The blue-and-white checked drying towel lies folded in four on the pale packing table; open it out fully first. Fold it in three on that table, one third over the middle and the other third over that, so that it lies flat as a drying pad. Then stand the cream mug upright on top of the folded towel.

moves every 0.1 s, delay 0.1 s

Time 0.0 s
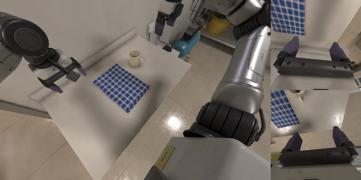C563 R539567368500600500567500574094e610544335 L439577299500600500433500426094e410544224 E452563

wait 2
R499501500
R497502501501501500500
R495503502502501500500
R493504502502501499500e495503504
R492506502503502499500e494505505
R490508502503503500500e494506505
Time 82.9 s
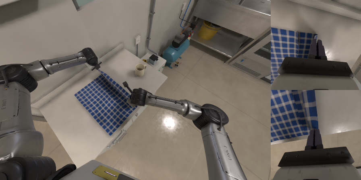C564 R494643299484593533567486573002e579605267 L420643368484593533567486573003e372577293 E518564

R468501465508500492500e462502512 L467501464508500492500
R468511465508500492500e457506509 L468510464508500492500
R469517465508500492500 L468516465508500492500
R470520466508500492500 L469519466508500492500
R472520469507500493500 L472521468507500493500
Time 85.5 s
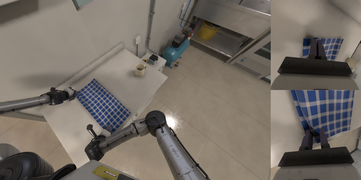C564 R456668259507581558559450563029e529622262 L382668327507581558559450564003e347571255 E518564

hold
hold
hold
hold
R498500498498500501500 L498501498498500502500
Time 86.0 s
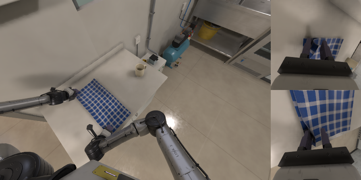C564 R456668259507581558559450563030e529622262 L382668327507581558559450564030e347571255 E518564

R495501494495500504500 L495501495495500504500
R493501492493500506500 L493501492493500505500
R492501491493500507500 L493501491493500506500
R492502491493500507500 L492502491493500507500
R492502491493500506500 L492502491493500507500
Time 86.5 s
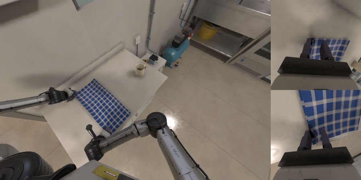C564 R452669254498588548564464568030e530625260 L378669323498588548563464569030e347570254 E518564

R493502492493500506500 L492501491493500506500
R492501492493500507510 L492501492493500506510
R492499491493500507500 L492500492493500507500
R492497491493500507516 L492497491492500507516
R491489490492500507500e502502499 L490489489491500508500e497498491
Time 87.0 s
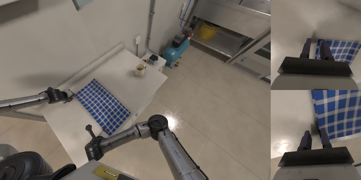C564 R448669250488592537567480572030e532628258 L374669319488592537567480572035e347569254 E518564

R491480489490500507500e501499501 L488479487490500509500
R497476496491502503500 L492474490490500506500
R507478504494503498500 L496475495492500503500
R509485506497503496500 L500483500495500501500
L501493501
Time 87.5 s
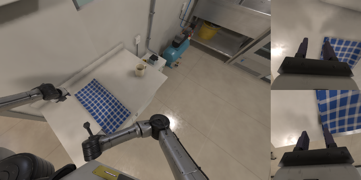C564 R448658249485596524570493571046e533627258 L370657314478595521568500573046e345566248 E518564

hold
hold
R510495505499502500514 L510494506499497498540
R521489510497504500500 L521486512497493496540
R530485515496505500500 L532480518496490494540
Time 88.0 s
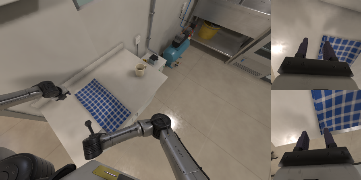C564 R452656251486596522572495569046e537627260 L375654317480596518564500577046e346567250 E518564

R534483516496507500500 L538477520495488494540
R536482515495507500500e534492508 L540477521495488493540
R536483514495507500500e536480515 L542480521495487492540
R536486512497507500500e536471519 L544485520497487492532
R536489511498507499500e535473514 L547490520498487492500
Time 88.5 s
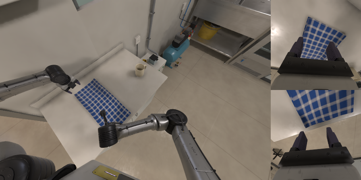C564 R470647257487598516580500560060e552623263 L395643327489599506546499589075e350571262 E518564

R536491508497507498500e535474511 L548493519498487492500
R535491507497506498500e534477506 L548495519499487492500
R535491508498506499500e534485500 L549495519499487492500
R535492508498507499500 L549495519499487492500
R535493507497507498500 L549496519499487492500
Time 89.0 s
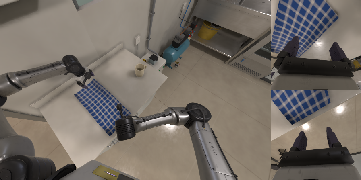C564 R491641262492599513588501548060e575609267 L424639338504600502520497598094e363576283 E518564

R535492508497506498500 L549495519499486492500
R535492508498506499500 L549495519499486492500e527503528
R535491507498506499500 L549495519499487492500
R535492507498506498500 L549495519499487492500
R534492507498507498500 L548496520499487492500
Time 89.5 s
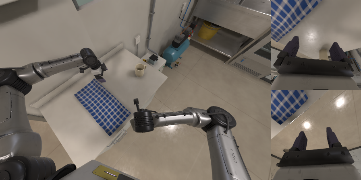C564 R511637266496599510593500538060e593604261 L451637348518598503494498600094e379579298 E518564

R533492506498507499500 L548498520500487492500
R533493504497506499500 L548500521501487493500
R532493502497506499500 L548502521502488494500
R531493501497507499500 L548504521502488494500
R531493501498507499500 L547505521503488494500e537506516
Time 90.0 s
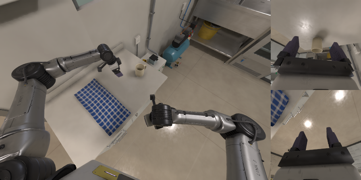C564 R528633268498600505597500526060e609599251 L478637360529595510470500595094e398584309 E518564

R531494501498506499500 L547505522503487495500
R531494502497506499500 L546504522503488495500
R529494501497506499500 L544504520503489495500
R523494500498505500500 L536503516502490495500
R517496500499504500500 L526503512502493496500
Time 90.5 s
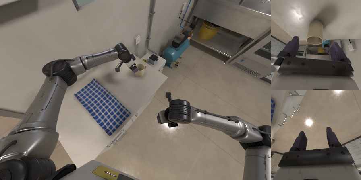C564 R544629269500600501599500515060e620595240 L502639370535591520449500586094e419588315 E518564

R509499500 L513502507502496498500
hold
hold
hold
L506510505
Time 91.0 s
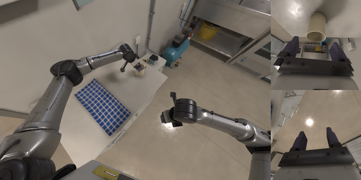C564 R547629269500600500599500513060e622594238 L506640372536590523446500584094e422589315 E518564

L511520509
L514525509
L513526508
L510525507
L507524505e518509499
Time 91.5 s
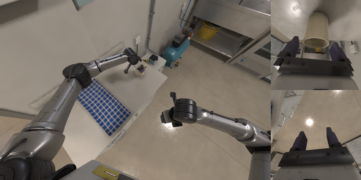C564 R547629269500600500599500513060e622594238 L512653376536590523447500585094e434596314 E518564

L506521504
L505518503500500500500
L502512501
hold
hold
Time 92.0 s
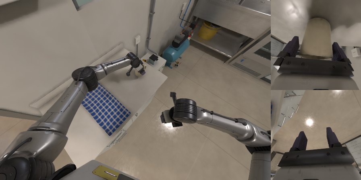C564 R547629269500600500599500513060e622594238 L514660378536591522447500585094e439599313 E518564

hold
L500500500500500500466
hold
hold
hold
hold
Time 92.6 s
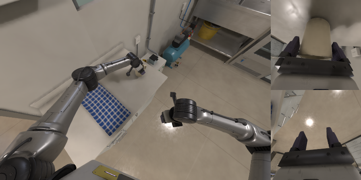C564 R547629269500600500599500513060e622594238 L514660378536590523447500585086e439599313 E518564

hold
hold
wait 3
L499487499
L497476497
R500499501 L491474493500501500500
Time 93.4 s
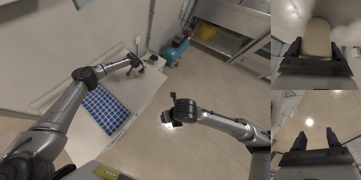C564 R547629268500600500599500513060e622594238 L514657377536591523446500584079e436596314 E518564

L484481486
L475489477500502500500e458492498
L468496470500504500500e451494494
L464499467500504500500e450497490
L464500466500504500500e451497487
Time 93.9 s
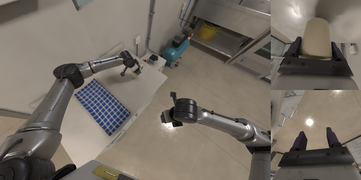C564 R547629269500600500599500513060e622594238 L503650368536591522449500586079e419593314 E518564

L465500466499504500500e454497485
L464500466499504500500e456497483
L464500466500504500500e457495481
L464500466500503500500e460494480
L464500466499503500500e461493478
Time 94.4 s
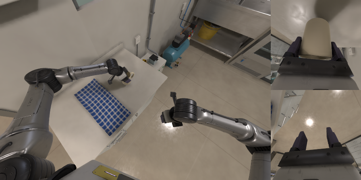C564 R547629269500600500599500513060e622594238 L482650347538591519456499590079e390590303 E518564

L464500467499504500500e462492476
L464500467500504500500e463490474
L464500466500504500500
L464500466500504500500
L464500466500504500500
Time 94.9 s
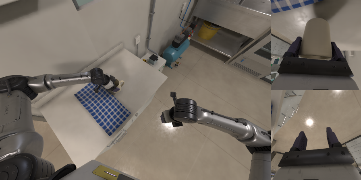C564 R547629269500600500599500513060e622594238 L462650329539591516462500593079e370585289 E518564

L464499467499504500500
L464500467499503500500
L466500468500503499500
L469501471500503500500
L478504479500503500500
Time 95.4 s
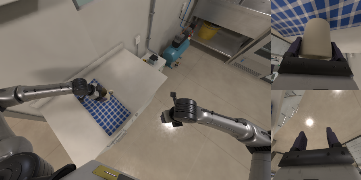C564 R547629269500600500599500513060e622594238 L442650311540590514468500595079e355577270 E518564

L487507488
L494510494
L497513497
L498515498
L498514499
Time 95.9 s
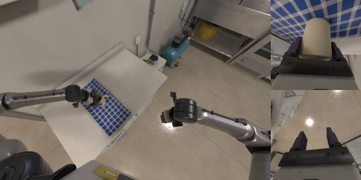C564 R547629269500600500599500513060e622594238 L437655306541590513470500595079e353577267 E518564

L499508500
hold
hold
hold
L500500500500500500515
hold
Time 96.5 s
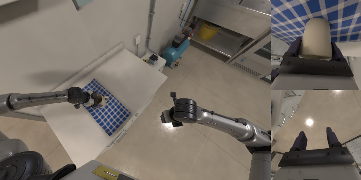C564 R547629269500600500599500513060e622594238 L437659305541590513470500595079e354578268 E518564

hold
hold
hold
hold
hold
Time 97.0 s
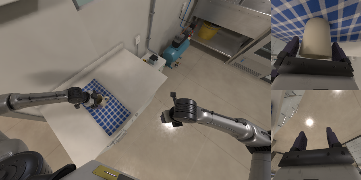C564 R547629269500600500599500513060e622594238 L437659305541590513470500595094e354578268 E518564

hold
L497494499
L493484498
L488474497
L483466496
L477464496499502501500
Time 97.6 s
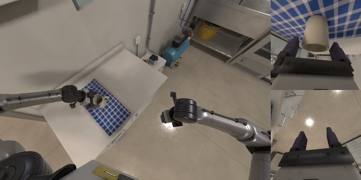C564 R547629269500600500599500513060e622594238 L433651304541590513470500595094e351574263 E518564

L470468499499505503500
L464472501499507504500
L461475502499508505500e493486472
L461477503499508505500e493490472
L462478503499508504500
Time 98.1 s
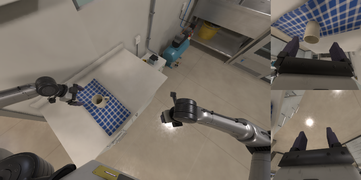C564 R547629269500600500599500513060e622594238 L412633305535593507482500598094e345562244 E518564

L466481502499507504500
L474485502499505503500
L484491501499503502500
R500500500 L493496501
hold
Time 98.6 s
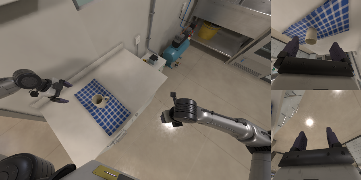C564 R547629269500600500599500513060e622594238 L400626306531595503490500600094e344559238 E518564

hold
hold
hold
hold
hold
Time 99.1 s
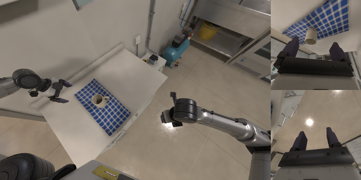C564 R547629269500600500599500513060e622594238 L400626306531595503490500600094e344559238 E518564

hold
hold
hold
hold
hold
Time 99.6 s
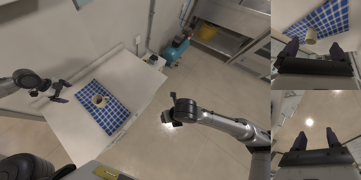C564 R547629269500600500599500513060e622594238 L400626306531595503490500600094e344559238 E518564

done
